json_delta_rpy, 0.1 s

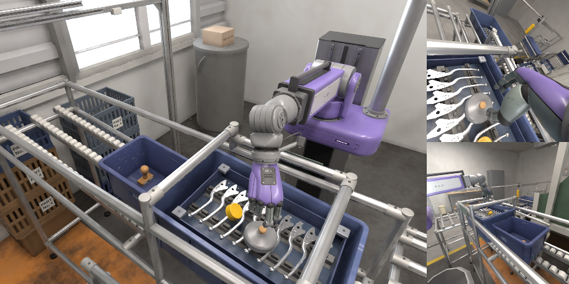R 615 42 1066, -9 -8 -99, 82 57 -12, 46, tips 15 17 122, 24 78 123, 6 78 123, -9 31 79, -18 32 70. Camera 1078 197 1603, -68 -46 -57, -57 82 0

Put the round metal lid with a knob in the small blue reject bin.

{"arm": {"position": {"x": -0.6, "y": -1.2, "z": -3.3}, "grip": 0.50}}
